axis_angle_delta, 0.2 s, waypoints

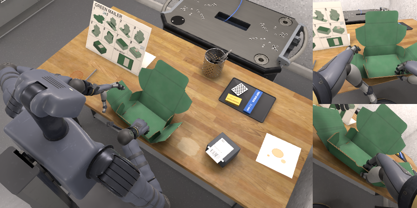R 389 -21 798, 12 11 -99, 99 6 13, 0, tips 16 40 124, 21 53 125, 5 51 125, -12 49 121, -27 48 109. L 417 139 891, 2 -56 -83, -99 -12 6, 96, tips 15 37 106, 21 -130 106, 4 -130 108, -12 -131 104, -30 -124 84. Base. Camera -102 -491 2063, 45 32 -83, 59 -81 0

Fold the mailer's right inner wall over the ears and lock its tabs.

right position: -0.1 0.1 0.0; rotation: 0.00 0.10 1.00 2.9; gripper: 0.0; thumb: 0.2 2.9 -1.4; index: -0.1 -1.4 -0.7; middle: 0.0 -0.8 -0.4; ring: 0.1 -0.4 -0.2; little: 0.0 0.0 0.0
left position: 0.0 0.0 0.0; thumb: 0.0 0.0 0.0; index: 0.0 0.0 0.0; middle: -0.1 -0.1 0.0; ring: -0.1 0.0 0.1; little: 0.0 -0.1 -0.2
